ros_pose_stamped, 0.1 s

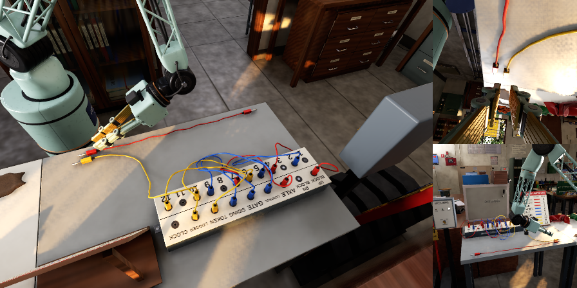R 216 -411 81, -86 -7 -50, 7 -100 0, 19. Base. Camera 365 -995 700, 26 56 -79, 93 -37 5
pose: {position: {x: 0.2156, y: -0.4108, z: 0.0806}, orientation: {x: 0.865, y: 0.032, z: -0.500, w: 0.020}}
gripper: {position: 0.0190}
base: {forward: 0.0000, left: 0.0000, turn_left: 0.000}

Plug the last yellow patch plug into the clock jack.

pose: {position: {x: 0.2074, y: -0.4120, z: 0.0741}, orientation: {x: 0.865, y: 0.026, z: -0.500, w: 0.016}}
